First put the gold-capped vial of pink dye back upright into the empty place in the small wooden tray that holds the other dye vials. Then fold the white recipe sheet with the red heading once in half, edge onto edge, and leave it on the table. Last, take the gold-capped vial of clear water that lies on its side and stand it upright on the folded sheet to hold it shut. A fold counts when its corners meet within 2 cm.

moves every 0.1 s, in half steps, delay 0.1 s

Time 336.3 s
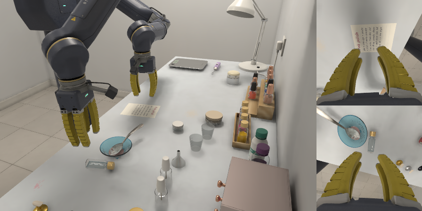C529 R448593380502600500485500401042e478481443 L484602468500600500402500519045e500547553

R490522499 L482512487
L494506497499502501500
R500500500
hold
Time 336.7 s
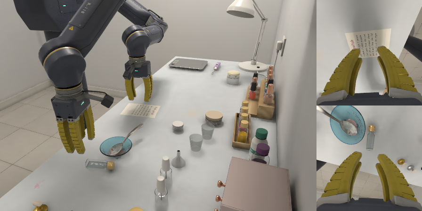C529 R446597380500600500484500401042e478486440 L480605466500600500403500523045e497550550

L501502499
L501518499
L501536499e480528503
L500546500e476534504
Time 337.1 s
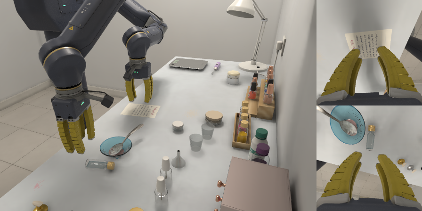C529 R446597380500600500484500401042e478486440 L481608465500600500403500523045e495553550

L500546500e477532503
L500536500
L500526500
L500518500
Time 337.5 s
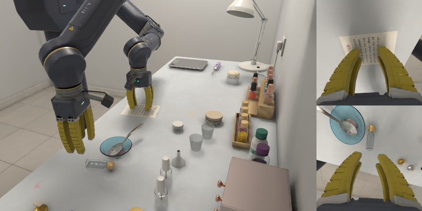C529 R446597380500600500484500401042e478486440 L481616466500600500403500523045e492557551

L499514499
L501508499
L500508500
hold
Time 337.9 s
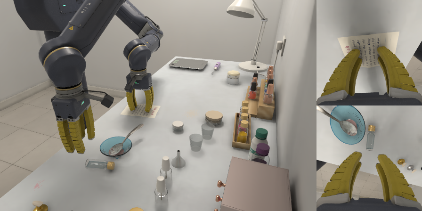C529 R446597380500600500484500401042e478486440 L481617465500600500403500523044e491558551

hold
L500506500500500500492
L500504500500500500490
L500504500500500500490
hold
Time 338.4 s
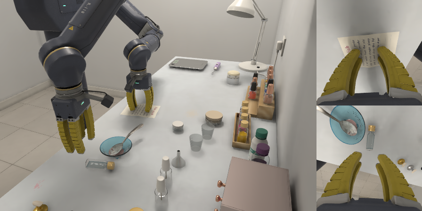C529 R446597380500600500484500401042e478486440 L481617465500600500403500523044e491558551

hold
L501504501500500500490
hold
hold
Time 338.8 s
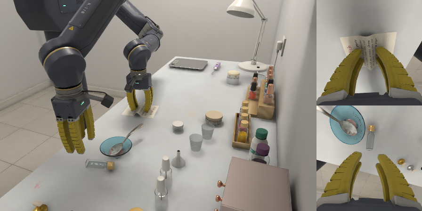C529 R446597380500600500484500401042e478486440 L481617465500600500403500524033e491558551

L499504501500500500490
L500504503500500500490
L501504501
L501504501500500500490
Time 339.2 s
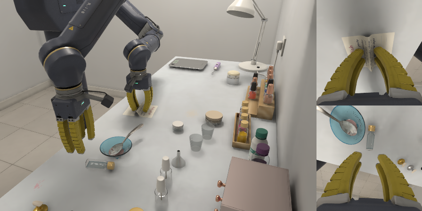C529 R446597380500600500484500401042e478486440 L481618465500600500403500524024e491558551

L500504500501500499490
L500504500501500499490
hold
hold
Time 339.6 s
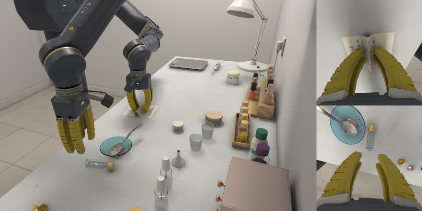C529 R446597380500600500484500401042e478486440 L481618465500600500403500524024e491558551

L501502501500500500505
hold
hold
hold
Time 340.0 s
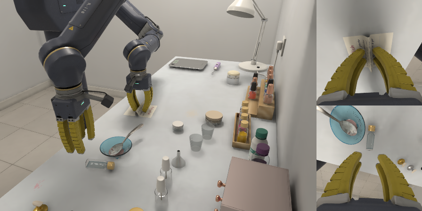C529 R446597380500600500484500401042e478486440 L481618465500600500403500524023e491558551

hold
L500502500500500500492
L500500500500500500490
L500498500500500500490
L501492501
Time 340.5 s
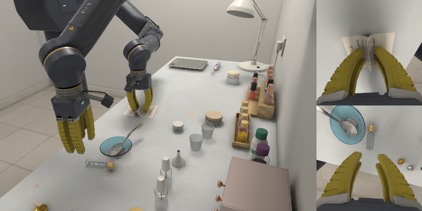C529 R446597380500600500484500401042e478486440 L481617465500600500403500524026e491558551

L501488501
L500486500500500500491
L499486499501500501491
L499484501500498503491
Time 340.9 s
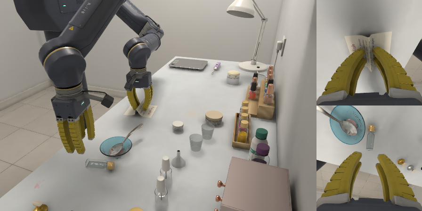C529 R446597380500600500484500401042e478486440 L481615465500600500403500524017e492556551

L499472501501492510500
L500460500502484516500
L500460497503474523493
L496470499502464527495
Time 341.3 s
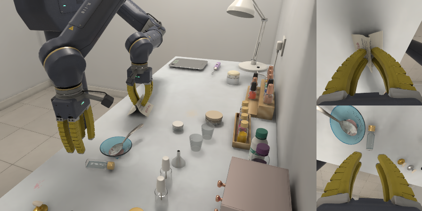C529 R446597380500600500484500401042e478486440 L481610465494600500402495518009e495554551

L496482499499456530500
L496488496495452531500e499516527
L496492496495452531500e495524531
L494492497495452531500e495526534
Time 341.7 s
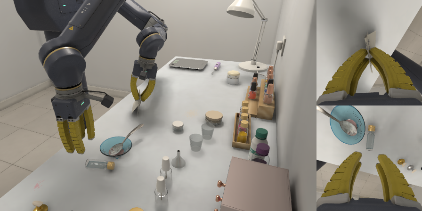C529 R446597380500600500484500401042e478486440 L480605465475597494404474488001e497553554

L494496497492456534500
L494498494483460537500
L493502493479464538500
L493502493475468540500
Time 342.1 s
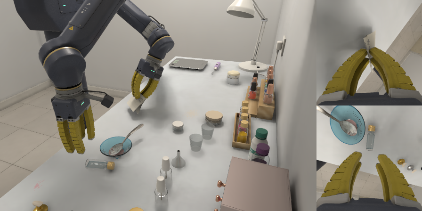C529 R446597380500600500484500401042e478486440 L479604464456587477422451462001e495560563

L494502494476470538500
L497504497479474533500
L504514504487484518500
L511526511
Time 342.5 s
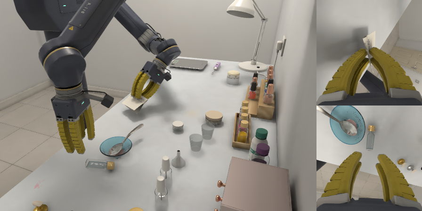C529 R446597380500600500484500401042e478486440 L478604463443568454447426458001e487571573

L517532514501498499500
L518534515506498491500
L517530514511498486500
L514524511515500482517e507492496
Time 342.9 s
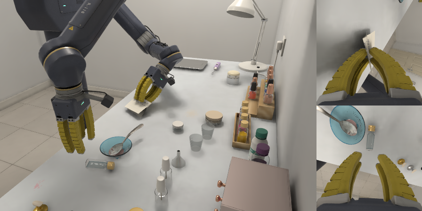C529 R446597380500600500484500401042e478486440 L481610465444567451449426456001e485573575

L511514508518500479500
L509504508521500476527
L510498510522500474500
L510498507522500474537
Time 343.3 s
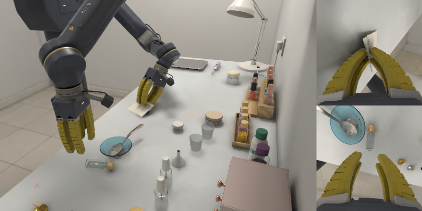C529 R446597380500600500484500401042e478486440 L483614467455580461439440447001e488570574

L509500506522502474500
L507502507522502474525
L509504508522500474500
L509504508522500474509
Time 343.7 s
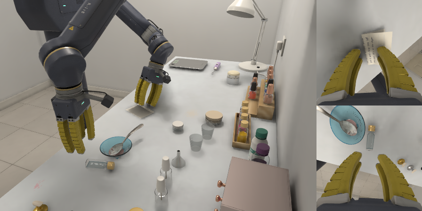C529 R446597380500600500484500401042e478486440 L485614469471592475430462440049e493564570

L509508506522500477500
L510510507522500477507
L507512507522500474500
L507512507521500476500e498486462
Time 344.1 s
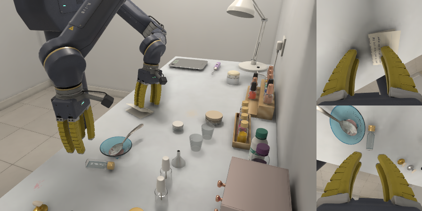C529 R446597380500600500484500401042e478486440 L487615471488599490425485435066e496558563

L504510504513500484500
L501508501506500494500
hold
hold
